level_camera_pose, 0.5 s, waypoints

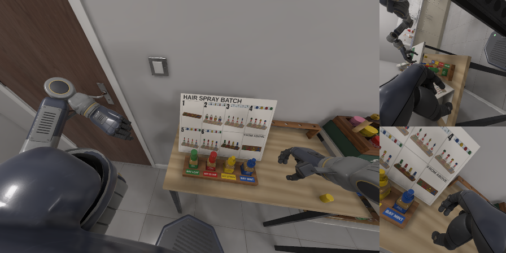R 342 432 189, -1 100 0, 13 0 99, 42, tips 15 18 124, 23 76 125, 6 75 125, -10 40 66, -21 39 60. L -254 405 321, 34 90 29, -74 6 67, 19, tips 15 -24 124, 15 -71 126, 7 -44 74, -10 -41 66, -22 -39 60. Base. Camera 592, 0 74 67, 100 0 0
R585608297499600500513500599042t500500500i500500500m500500500r500500500l500500500 L436601330534590529426506567019t500500500i500500500m500500500r500500500l500500500 B500500500

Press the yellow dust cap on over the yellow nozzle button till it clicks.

R628622285500600500531501595042l500500499 Lr500500499l501500499
